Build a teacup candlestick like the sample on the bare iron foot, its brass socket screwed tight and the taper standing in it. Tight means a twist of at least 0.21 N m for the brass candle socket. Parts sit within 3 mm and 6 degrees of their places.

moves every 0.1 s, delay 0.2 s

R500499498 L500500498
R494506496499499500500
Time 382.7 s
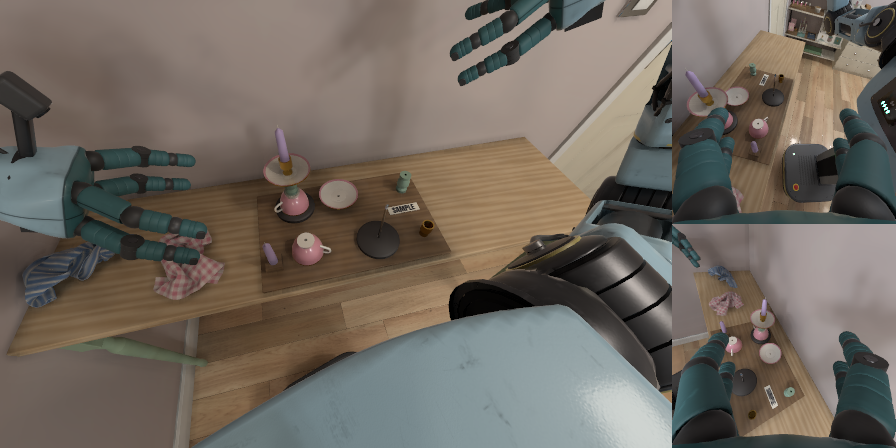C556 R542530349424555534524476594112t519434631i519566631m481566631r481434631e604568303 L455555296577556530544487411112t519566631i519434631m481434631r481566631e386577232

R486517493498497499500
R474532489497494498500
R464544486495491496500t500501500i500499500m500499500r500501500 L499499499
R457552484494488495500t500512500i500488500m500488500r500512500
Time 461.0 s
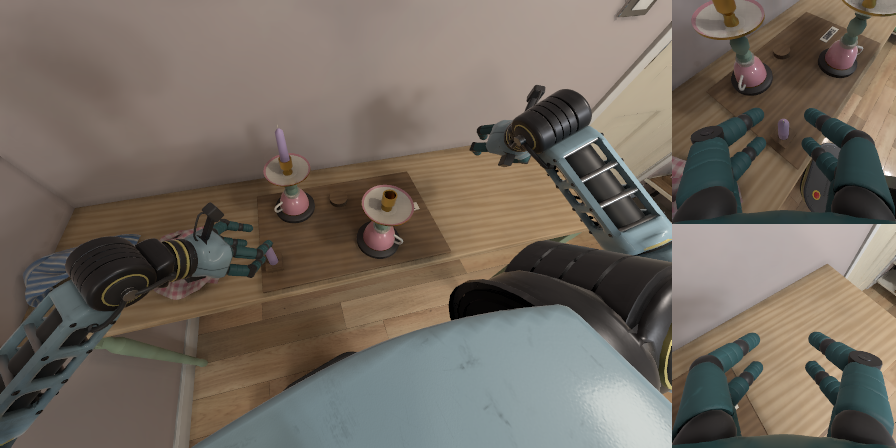C556 R592592369528571565592500461050t518467631i519533631m481533631r481467631e610581270 L458607312546568557578500437041t519529631i519471631m481471631r481529631e391592221

L511531513
L510529511
L508523509t500493500i500506500m500506500r500494500
L505515505t500487500i500512500m500512500r500488500
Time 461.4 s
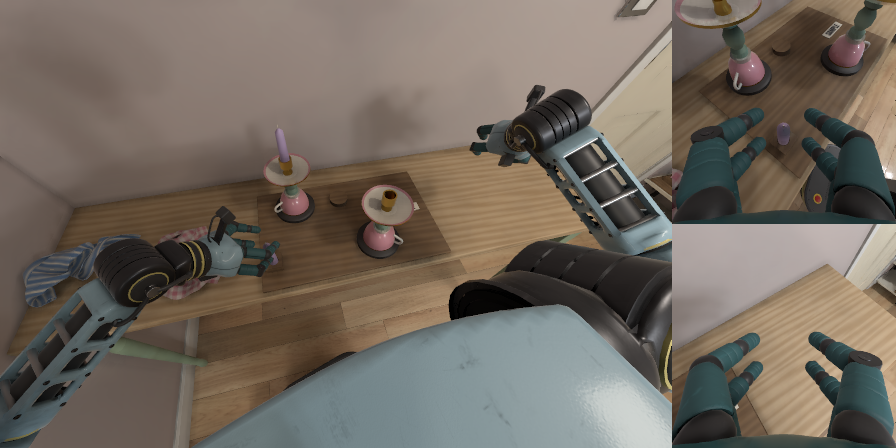C556 R592592369528571565592500461050t518467631i519533631m481533631r481467631e610581270 L460614315546568557578500437041t519529631i519471631m481471631r481529631e394595222

L503508502t500487500i500512500m500512500r500488500
Li500513500m500513500r500488500
L500501499t500494500i500506500m500506500r500494500
Lt500498500
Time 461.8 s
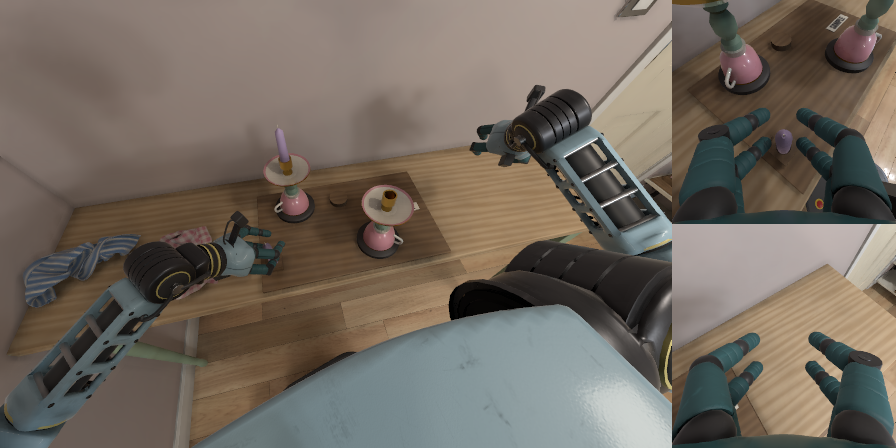C556 R592592369528571565592500461050t518467631i519533631m481533631r481467631e610581270 L462620318546568557577500437022t519518632i519480631m481480631r481520631e397598223

Lt500493497i500509496m500510496r500490496
Lt500487494i500518491m500520490r500480490
Lt500486493i500521489m500524488r500476488
L500497499t500491495i500514492m500522489r500478489
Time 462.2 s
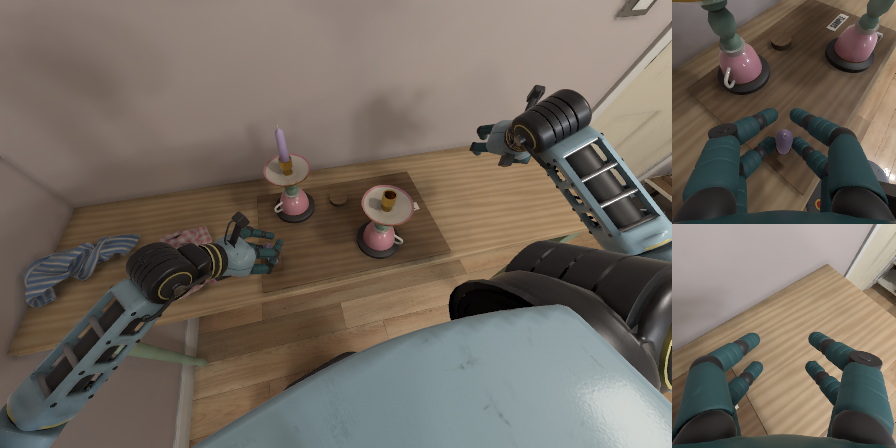C556 R592592369528571565592500461050t518467631i519533631m481533631r481467631e610581270 L463620318546568557578500437010t519513631i519487631m481484632r481516632e397598223

L500485499500501500500t500494497i500511495m500521490r500479490e500499504
L501470500500502500500i500510495
L509454502500504500500t500493497i500512494m500522489r500478489
L519444504500506500500t500492496i500512493m500523488r500477488
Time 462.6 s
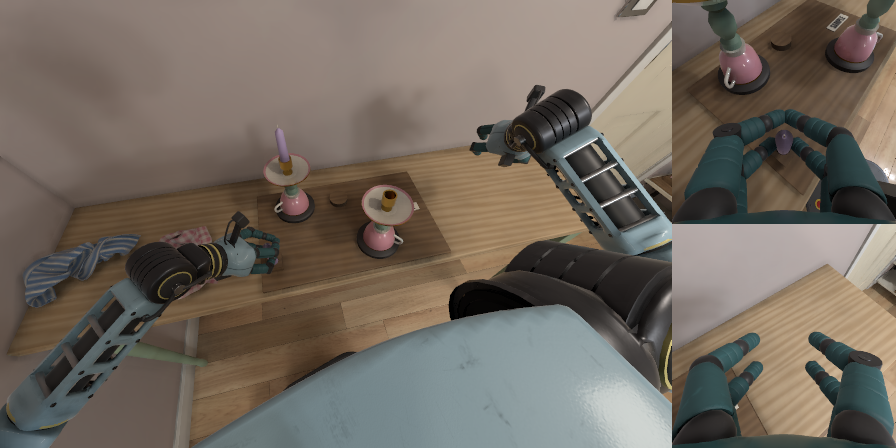C556 R592592369528571565592500461050t518467631i519533631m481533631r481467631e610581270 L463619318546568557577500437000t519506628i519495627m481486631r481514631e397598224

L534443508500509500500
L546448511500510500500m500522489r500478489
L556455514500511500500
L561460515500511500500i500512493m500523488r500477488
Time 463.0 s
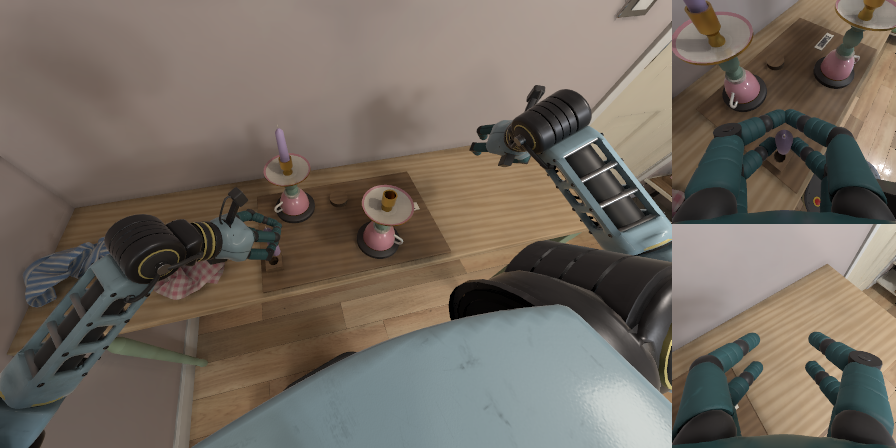C556 R592592369528571565592500461050t518467631i519533631m481533631r481467631e610581270 L467604319549568554574500433000t519506628i519495627m481486631r481514631e397595233

L563463515501511500500e540484556
L565465515501511499500
L565465515501511499500
L565466515501511499500
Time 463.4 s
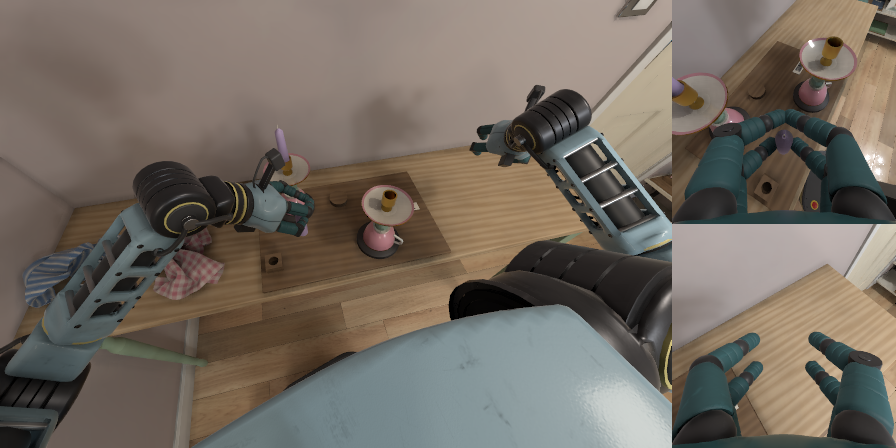C556 R592592368528571565592500461050t518467631i519533631m481533631r481467631e610581270 L485591324555569547566500425000t519506628i519495627m481486631r481514631e407590251

L565465515501511500500
L565466515501510500500e554468536
L562468515501510500500
L557472513501509499500e546467523
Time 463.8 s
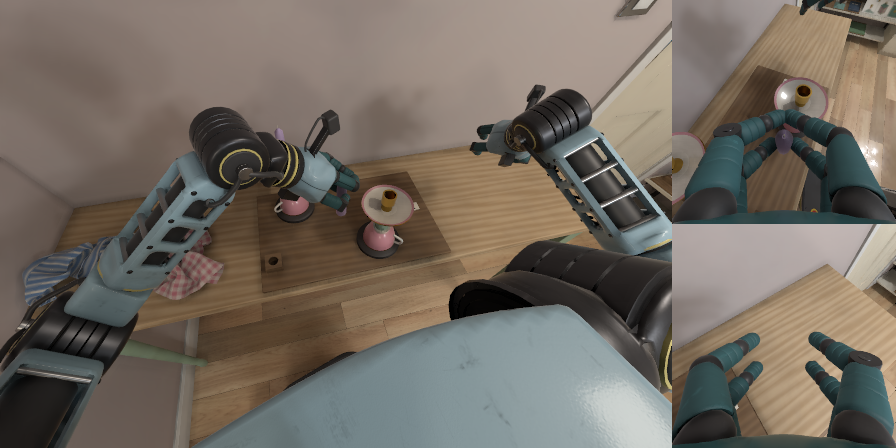C556 R592592368528571565592500461050t518467631i519533631m481533631r481467631e610581270 L506581329560569541556500417000t519506628i519495627m481486631r481514631e421582266

L544483510501507499500e532471516
L529493506501505499500e520479510
L515499503e507487505
L506501501e501493502
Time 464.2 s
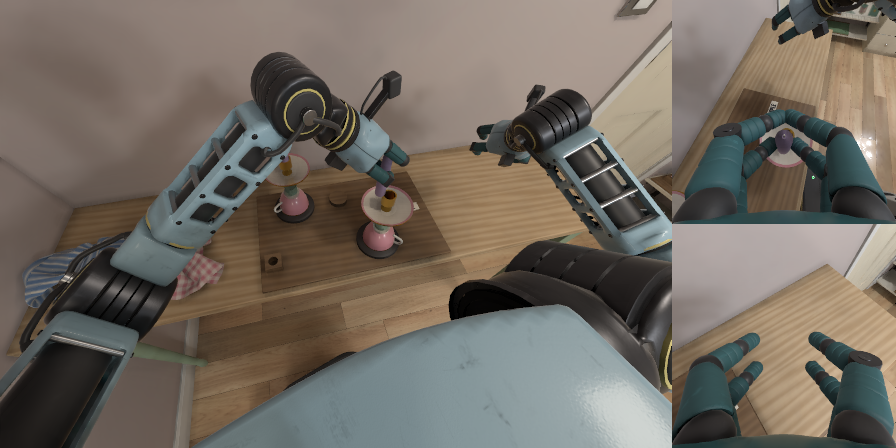C556 R591592368528571565592500461050t518467631i519533631m481533631r481467631e610581269 L524572334564569534547500412000t519506628i519495627m481486631r481514631e435571275

Le498495501
hold
hold
hold
